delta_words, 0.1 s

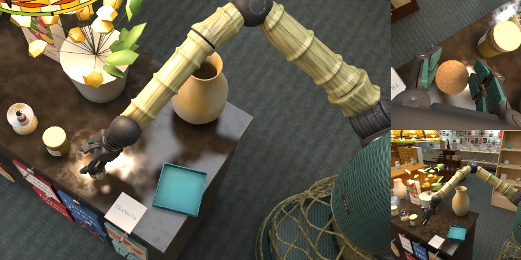R -234 1425 531, -54 84 -7, -13 0 99, 61. Camera 1541, 6 91 41, 100 -7 0

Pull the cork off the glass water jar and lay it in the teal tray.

R right 1 up 5 near 1 tipaway 0 close 11
